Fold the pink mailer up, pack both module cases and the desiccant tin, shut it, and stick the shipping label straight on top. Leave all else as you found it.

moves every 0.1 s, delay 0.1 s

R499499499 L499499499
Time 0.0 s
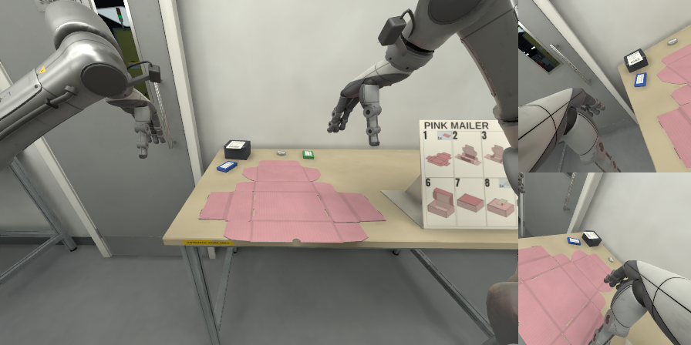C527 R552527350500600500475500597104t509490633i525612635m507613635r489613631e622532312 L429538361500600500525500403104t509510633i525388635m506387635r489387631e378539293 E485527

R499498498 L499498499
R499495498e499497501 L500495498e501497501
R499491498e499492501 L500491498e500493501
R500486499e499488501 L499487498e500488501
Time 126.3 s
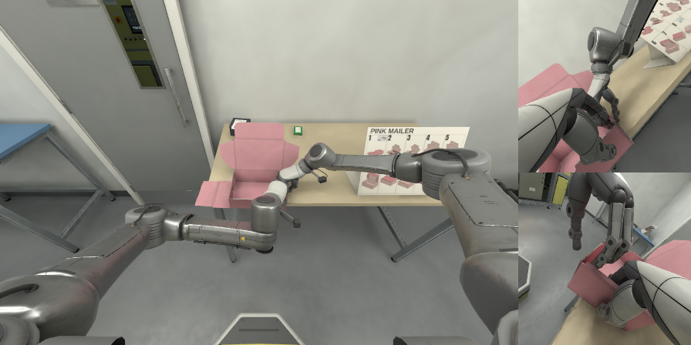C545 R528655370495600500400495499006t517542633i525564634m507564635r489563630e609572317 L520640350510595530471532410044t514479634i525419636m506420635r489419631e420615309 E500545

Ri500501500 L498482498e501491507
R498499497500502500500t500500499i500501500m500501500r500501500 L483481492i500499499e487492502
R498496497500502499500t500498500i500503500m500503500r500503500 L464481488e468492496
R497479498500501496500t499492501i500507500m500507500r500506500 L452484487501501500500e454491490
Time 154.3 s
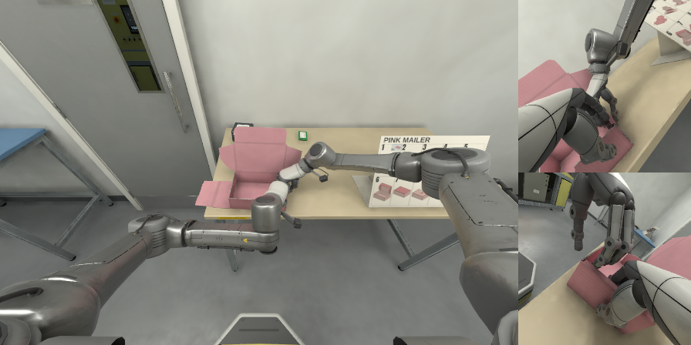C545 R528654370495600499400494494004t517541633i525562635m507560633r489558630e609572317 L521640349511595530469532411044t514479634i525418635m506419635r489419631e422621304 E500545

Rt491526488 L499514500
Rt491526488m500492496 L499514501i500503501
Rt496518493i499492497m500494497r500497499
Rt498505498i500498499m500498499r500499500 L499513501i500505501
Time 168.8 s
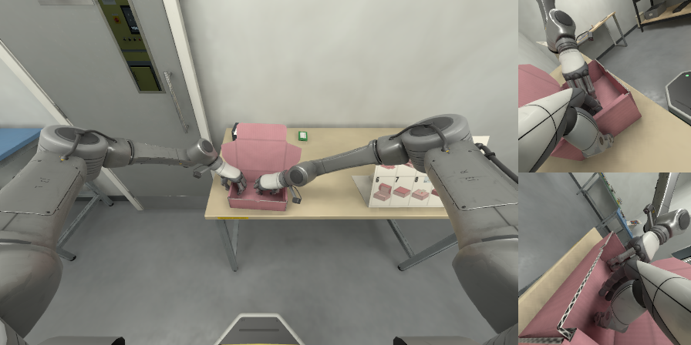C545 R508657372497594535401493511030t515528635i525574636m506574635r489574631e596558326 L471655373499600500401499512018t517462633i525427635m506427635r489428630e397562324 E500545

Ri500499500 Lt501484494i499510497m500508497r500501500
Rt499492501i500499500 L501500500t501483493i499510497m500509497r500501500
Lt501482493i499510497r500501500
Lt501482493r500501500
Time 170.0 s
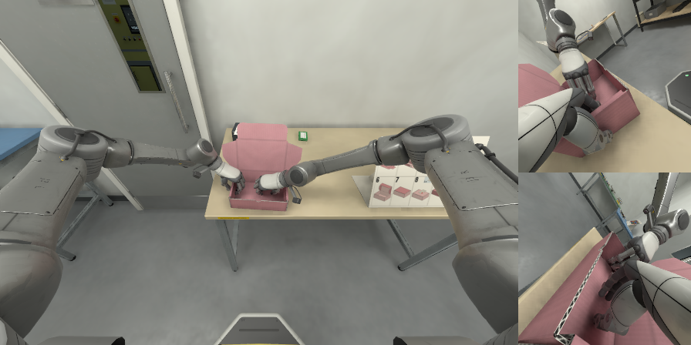C545 R508657372497594535401493511032t514526634i525573635m506574635r489574631e597558326 L471655373499600500401499512004t518456632i525435634m506436634r489434630e397562323 E500545

Rt500498501 L503499499500500497500t501476489r500502500
Ri500502501 L501498499499500491500t501476489r500502500
L500497499498500485500t501475488m500507497r500502500
Rt500498501 L498497500498500482500t501475488i498510496r500502500
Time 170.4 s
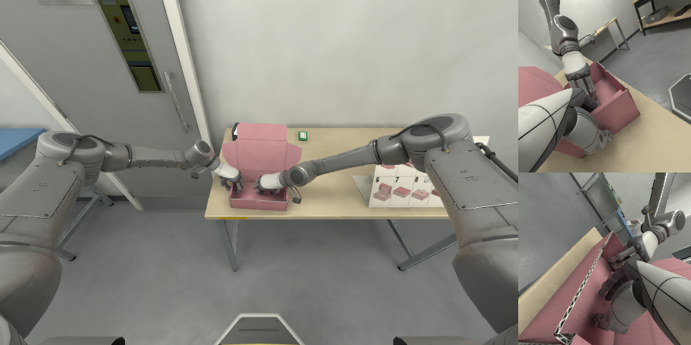C545 R508656372497594535401493511031t514526634i525573635m506574635r489574631e597558326 L470655373510599499401510512004t518456632i525435634m506436635r489435631e394568321 E500545

L498496500498500481500t500476489r500503499
L498495500498500481500t500476489
Rt500499500 L499495500498500484500t500477489i499512495m500508496r500504499
Rt500499500 L500496500499499491500t500478489
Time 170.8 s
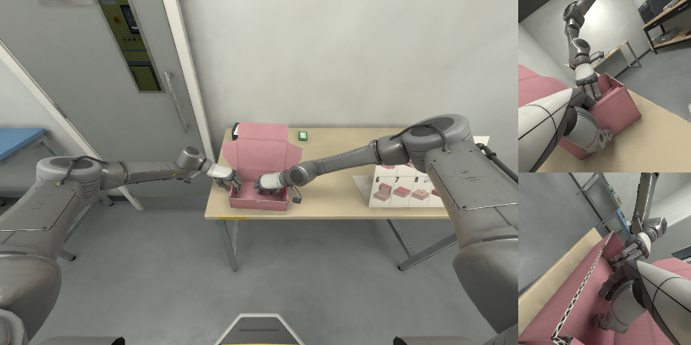C545 R508656372497594535401493511031t514526635i525573635m506574635r489574631e597558326 L470654373535594495407535511004t518456632i524435634m506436635r489435631e390579315 E500545

Rt500501500i501503500 Lt500477489
Lt500476488i499511496r500504498
Lt500476488r500505498
L501497499500500500500t500476488i498510496
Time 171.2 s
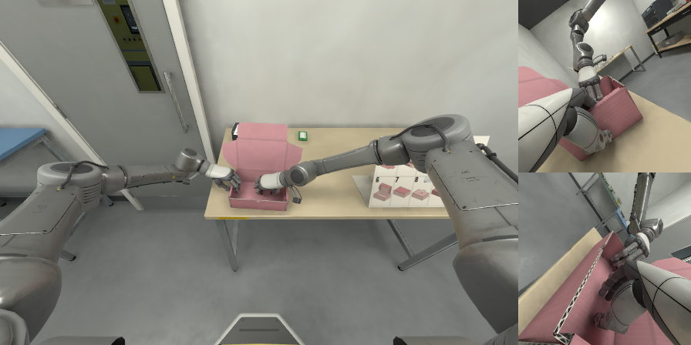C545 R508656372497594535401493511031t515527634i525574635m506574635r489574631e597558326 L470654373534594496407535511004t518456632i525435634m506436635r489435631e389580315 E500545

Ri500502501 L502498499501500505500t499476489
R500502497 L503498499502501511500t499476489
R500491497 L504499499502501514500t499476489
R502475496499500501500t500501500 L504500499502500515500t499476489e512474514
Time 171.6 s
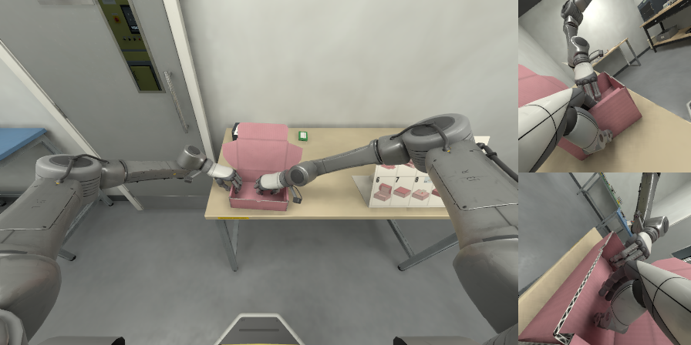C545 R508656371497594535401493511032t515527635i525575636m506574635r489574631e597557325 L471654373522598497403522512004t518455632i524435634m506436635r489436631e391573317 E500545

R507456493497501500500i500499500 L503501498502499515500t499476489i499512496m500509496
R510448488494502501500 L502500497502499513500t499476489r500503499
R508450486494506502500 L501500497501499508500t498476489
R501461486495510504500t500498500i500501500m500502500r500502500 L500500498500499503500t498476488m499508497
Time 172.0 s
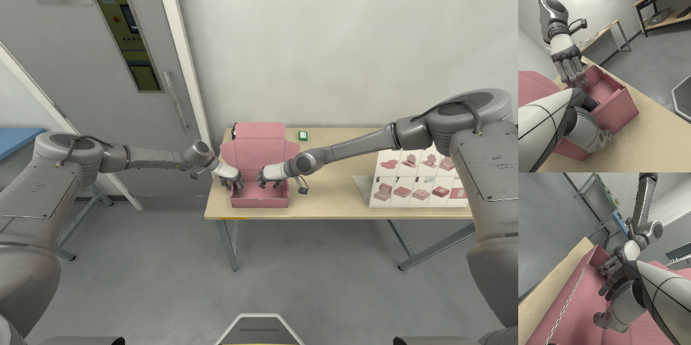C545 R511637368497595529402492516031t515527635i525574636m506574635r489574631e601540323 L470654372505600500401505511004t518456632i524435634m507436634r489438630e394564322 E500545

R491477487496515505500i500502500m500503500r500503500 L499500499500499500500t498475488
R485489487497518506500e446447509 Lt498475488
R484495489499519506500e446461508 Lt498475488
R486497490500520505500e459480506 Lt498475488
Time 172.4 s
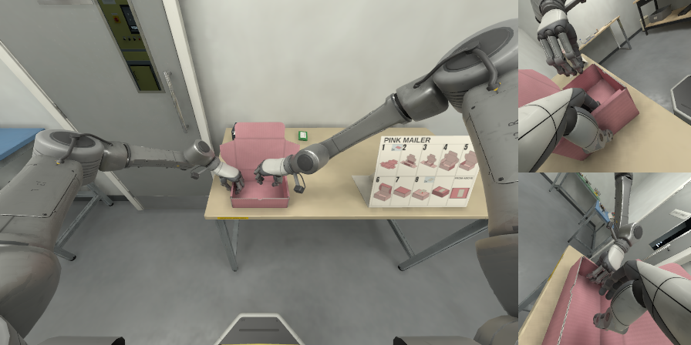C545 R507631363495596527409485538035t514525635i525576636m506577635r489577631e585518325 L471654372505600499401505510004t518455632i524435634m506436635r489438630e395564322 E500545

R487498491500520505500e471493505 Lt498475488
R487499490500520506500t500498500i500501500m500501500r500501500e480503506 Lt498476488
R485499490500520506500t500497500i500503500m500502500r500502500e487511507 Lt497475488
R485499490500519506500e492517507 Lt497475488i499511497
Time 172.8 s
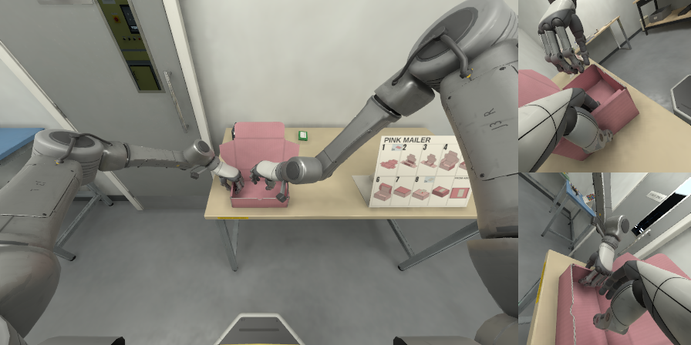C545 R500630360495596527427478565039t514523635i525578636m506578635r489579631e575517327 L470654372505600499401505510004t518456632i524435634m506437635r489438630e395564322 E500545

R485499489501519506500e496522508 Lt497475488
R485499488501519506500e498528509 Lt497475488
R485498489500520506500e499533509 Lt497475488i499511496
R485498490500520506500t500499500i500501500m500501500r500502500e496532509 Lt497475488
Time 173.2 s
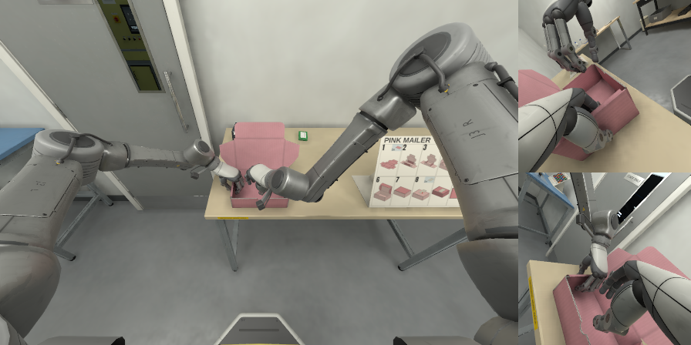C545 R495630356495596528447473580040t514523635i525579636m506579635r489579631e574526330 L470654373505600499401505510004t518456632i524435634m506437635r489438630e395564322 E500545

R484499490500519506500t500498500m500502500 Lt497475488
R482500489500519506500 Lt496475488
R477502489501519506500 Lt496475488
R470508492501517506500e459525506 Lt496475488
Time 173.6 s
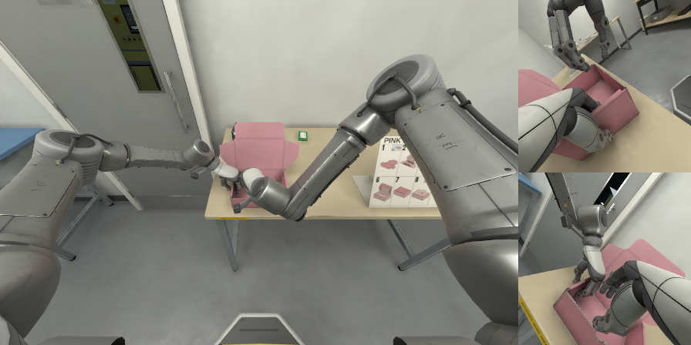C545 R488630353495595529473470591043t514521635i525580636m506581635r489581631e566536333 L470654373505600499401505510004t518456632i524435634m506437635r489438630e395564322 E500545

R460518497500511504500e454529504 Lt496475488
R460522500e457526501 Lt496475488
R475514499e476518500 Lt496475488
Lt495475488
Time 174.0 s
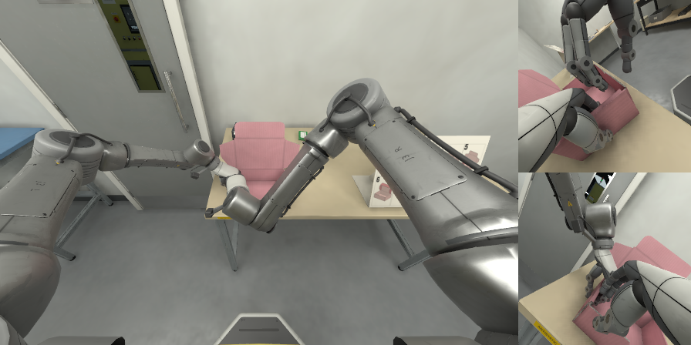C545 R474637352495595530483470594043t514521635i525580636m506581635r489581631e551545334 L471654372505600499401505510004t518455632i524435634m506436635r489438630e395564322 E500545

Lt495476488
Lt495475488
Lt495475488
Lt495475488
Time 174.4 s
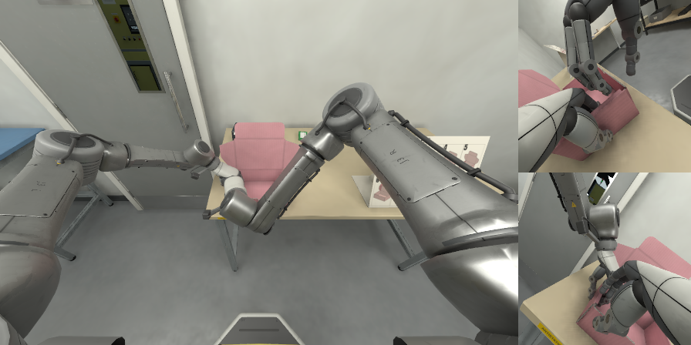C545 R474637352495595530483469594043t514521635i525580636m506581635r489581631e550546334 L471654372505600499401505510004t518456632i524435634m506437635r489438630e395564322 E500545

R501500500 Lt495475488
R501500500 Lt495475488
Lt494475488r500503499
Lt494475488
Lt494475488
Lt494475488
R505502500500496500500 Lt494475488i499510497
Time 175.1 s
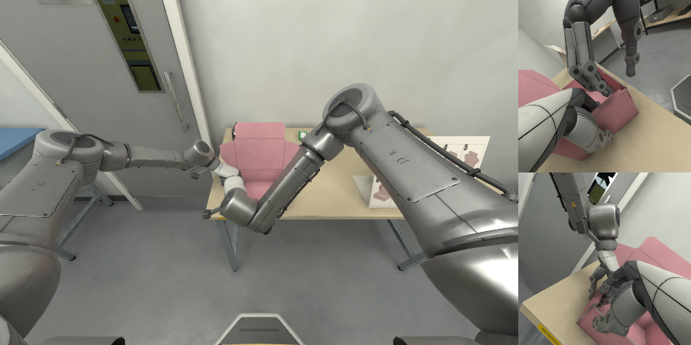C545 R474637353494595530482470594043t514521635i525580636m506581635r489581631e550546334 L471654372505600499401505510004t518456632i524435634m506437635r489438630e395564322 E500545

R510506501500492500500 Lt494475488
R510510501500492500500 Lt494476488
R506511500 Lt493476488
R502511499e500509500 Lt493475488m500507497
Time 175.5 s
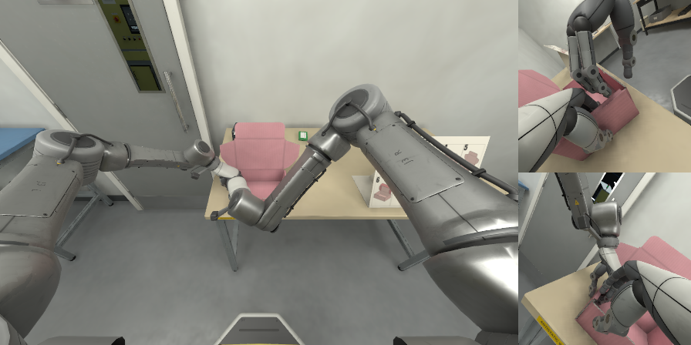C545 R476640353492595529474470592043t514521635i525580636m506581635r489581631e555548334 L471654372505600499401505510004t518456632i524435634m506437635r489438630e395564322 E500545

R501512499e498509501 Lt493476488
R501512500e498508501 Lt493476488i499511496
Re499507501 Lt492478489i499510496
Lt491483492i500507498m500506498
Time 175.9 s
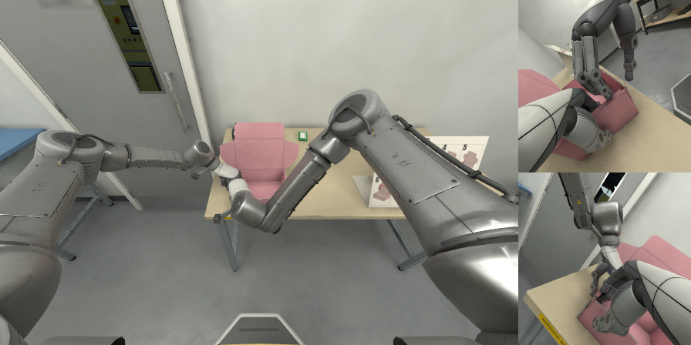C545 R476641354491594532474467591044t514521635i524582635m506581635r489581631e554549335 L470655373505600500401505510004t518456632i524435634m507436635r489438631e395565323 E500545

Lt495488495i500504499m500504498r500502499
Ri501498500 Lt497494498i500502499m500502499r500501500
Lt500499500i499500500m500499500r500499500
Ri501497501 Lt500500499
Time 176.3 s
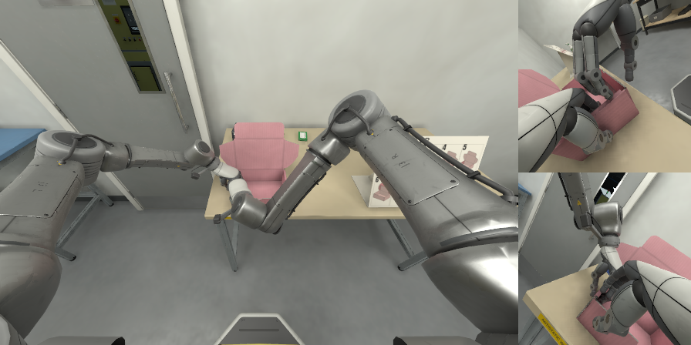C545 R476641354490594532474466591044t514521635i525582635m506581635r489581631e555549335 L470655373505600500401505510006t517457633i525434634m507436635r489438631e395565323 E500545

Lt500500499i500499500m500499500r500499500
Li500499500m500499500r500498500
Lt500501500i500498500m500498500
Ri500496501 Lt499505500i500495500m500495500r500494500
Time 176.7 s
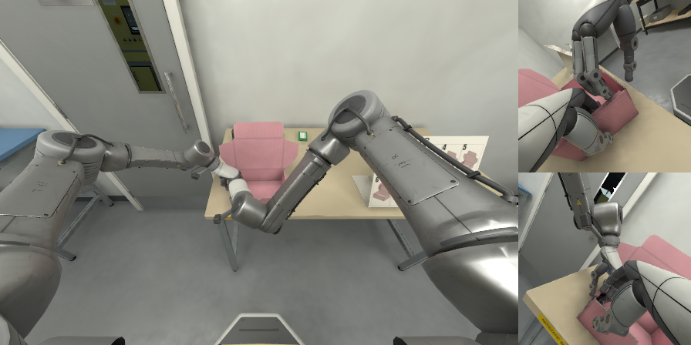C545 R476641354490594532474466591044t514521635i525582635m506581635r489581631e555549335 L470655373505600500401505510009t517459632i524433635m507434635r489435631e395565323 E500545

Lt498511501i501493500m500494500r500493500
Lt498510502i501494501r500494501
Ri500496500 Li500498501
Lt499506501i500496501m500496501r500495500
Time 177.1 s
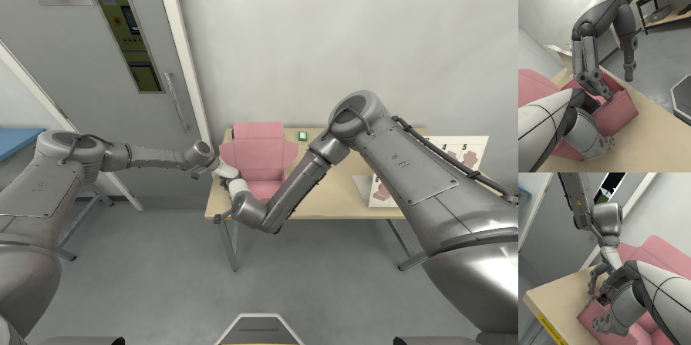C545 R476641354490594532474466591044t514521635i525582636m506581635r489581631e555549335 L470655373505600500401505510026t515469634i525426635m507428635r489428631e395565323 E500545

Lt499505500i500496500m500495500r500495500
Ri500495500 Li500497500
Li500500499r500498500
Lt500501500i500501500
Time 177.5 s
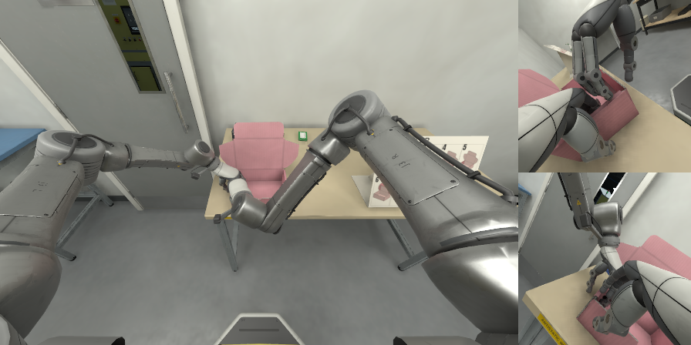C545 R476641354490594532475466591044t514521635i525581635m506581635r489581631e555549335 L470655373505600500401505510035t514475634i525423635m507423635r489423631e395565323 E500545

R502511500 Li500501500
R502513500
R501515500
R501515500
hold
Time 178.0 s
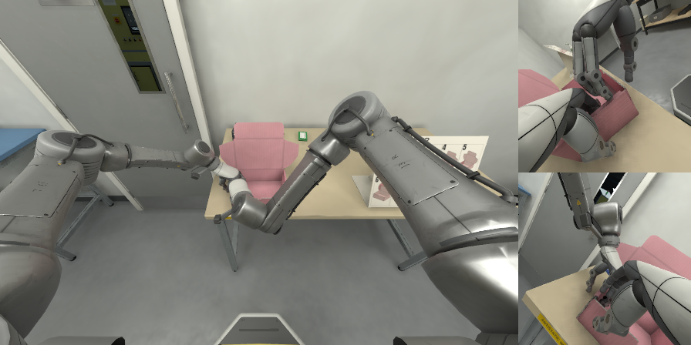C545 R476642354490594533475466590044t514521635i525582635m506581635r489581631e554550336 L470655373505600500401505510035t514475634i525423635m507423635r489423631e395565323 E500545

R502507501i499493500
R502497501e499490500 Le501502501
R501488501i500492500e500484499
R502480500e503479499
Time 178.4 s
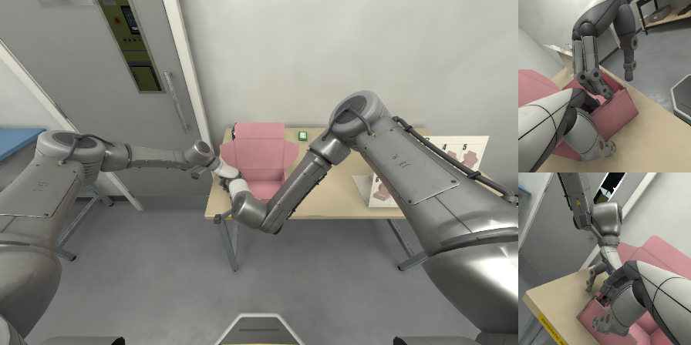C545 R476640353491595530474468591042t514521635i525577636m506581635r489581631e555547334 L471655373505600499401505510035t514475634i525423635m507423635r489423631e395564321 E500545

R517475498i500501500e518475499
R536476497i500505500e534477497
R544481501500495498500i500505500e545477495
R540489506501489496500t500502500i501500500m500499500r500499500e544480493
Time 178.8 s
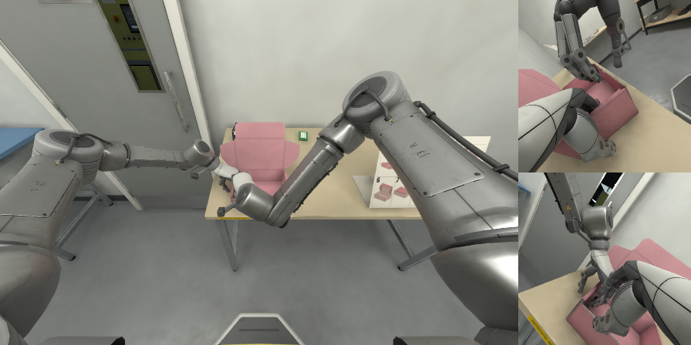C545 R485631353492595530474469591043t514521635i525579636m506581635r489581631e567537333 L471654372505600500401505510035t514475634i525423635m507423635r489423631e395564322 E500545

R529494509501484495500t500503500i500498500r500497500e543486492
R519498509500482495500t501509498i499495499m500498499e540498491
R514500509500482494500t500501500i500499500m500498500e535499492
R513500509501481494500t500499500i500501500e528496492
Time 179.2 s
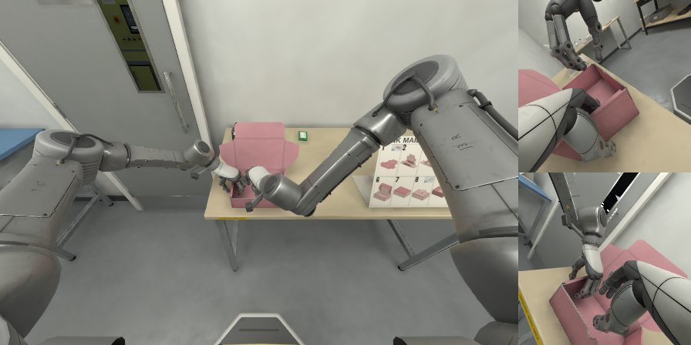C545 R496629357493596529449472581034t515527634i525576635m506579635r489578631e582533329 L470654372505600499401505510035t514475634i525423635m507423635r489423631e394564321 E500545

R513500509501481495500e523494492
R514502509501482495500t500501500i500499500e522496492
R514501509501482495500i500499500r500498500e521497492
R513501509500482495500t501509498i500496499m500498499e518499493
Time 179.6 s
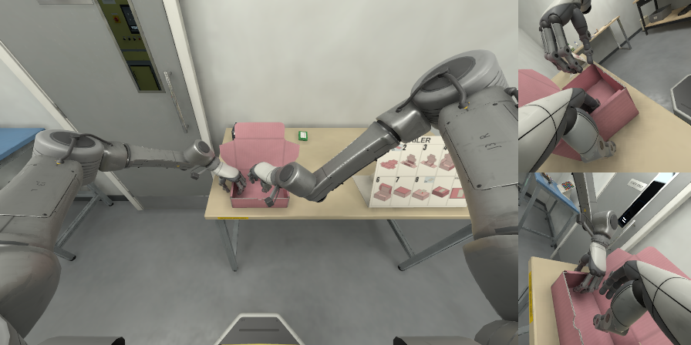C545 R501630361493596528430475567037t514525634i525577635m506578635r489578631e590531326 L470654372505600500401505510035t514475634i525423635m507423635r489423631e394564322 E500545

R512500509500481494500t500501500i500499500m500498500
R512500509501481494500t500504499i500498500
R513500509501482495500t499497501i500501501m500500501
R513501509500482495500t500501500i500499500m500499500r500498500
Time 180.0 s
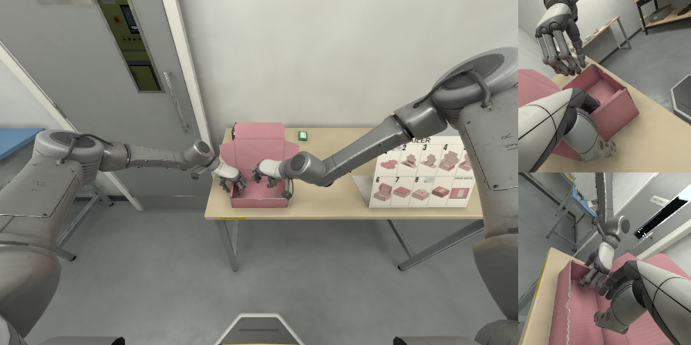C545 R506631364493596528413481546030t515529633i525575635m506576635r489576631e597531323 L470655372505600500401505510035t514475634i525423635m507423635r489423631e395564321 E500545

R513501509500482495500t500507499i500496499m500497499
R513501509501482494500t500499500i500499500m500498500
R512504510501482494500
R510508510501482494500t499496501
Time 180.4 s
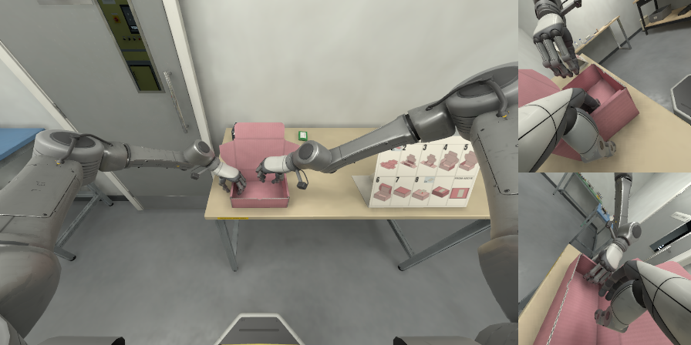C545 R511631368494596527403488522027t515530633i525573635m506574635r489574631e603536321 L470655372505600500401505510035t514475634i525423635m507423635r489423631e394564321 E500545

R504521510503486496500
R496536509505492498500
R489548507505497499500
R487549506505499500500
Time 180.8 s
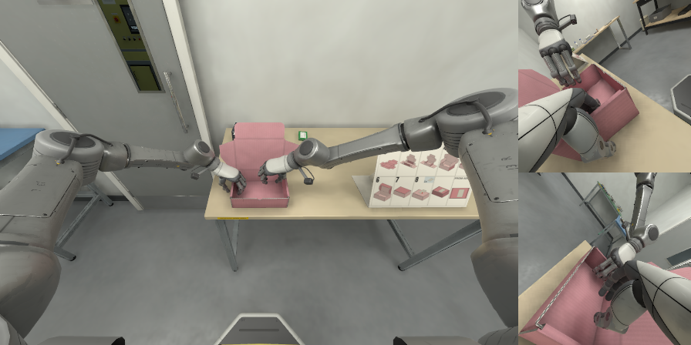C545 R512642373495595530400493504030t515528634i525574635m506574635r489574631e602551323 L470655372505600500401505510035t514475634i525423635m507423635r489423631e394564321 E500545

R490540503504500500500
R496529500
R499515498
R500506498
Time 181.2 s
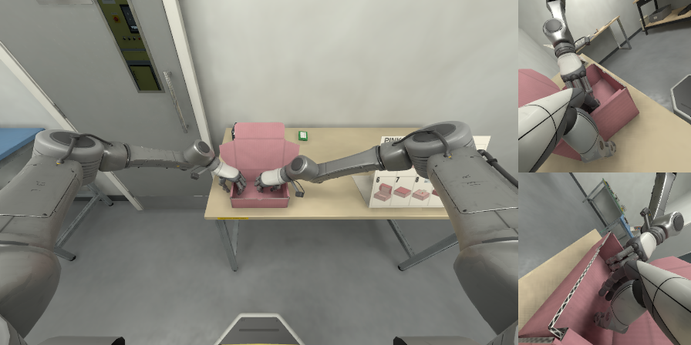C545 R508657375495594534400493504030t515528634i525574635m506574635r489574631e599562324 L470655372505600500401505510035t514475634i525423635m507423635r489423631e394564321 E500545

hold
hold
hold
hold
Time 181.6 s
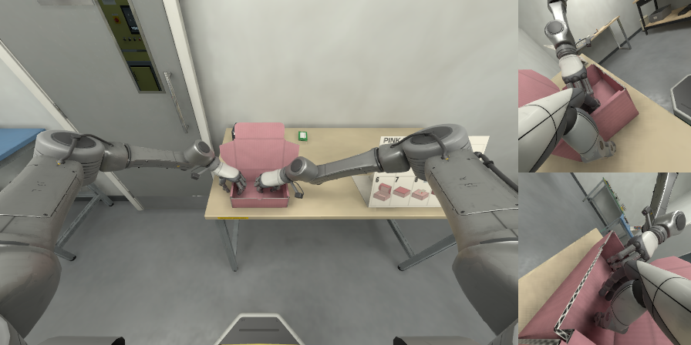C545 R508657375495594534400493504030t515528634i525574635m506574635r489574631e599562325 L470655373505600500401505510035t514475634i525423635m507423635r489423631e395564322 E500545

hold
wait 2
Ri501500500 L500480500500498503500
L501461500500496506500
L502449501501495507500
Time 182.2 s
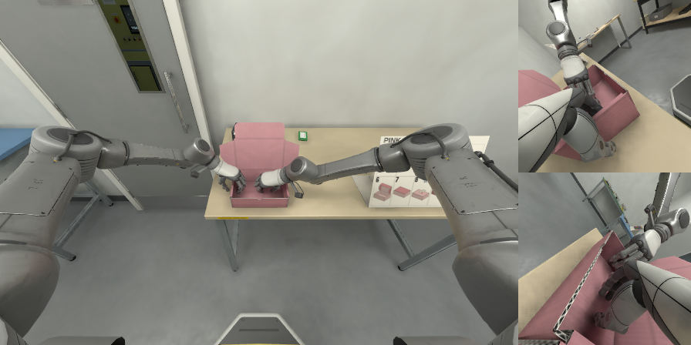C545 R508657375495594534400493504030t515527634i525574635m506574635r489574631e599562325 L470647373501600500400501508035t514475634i525423635m507423635r489423631e394557323 E500545

L499452500500494506500
L484459498499493499500
Ri500499501 L469468497498493492500t500502500i500498500m500498500r500498500
L468477501496491487500
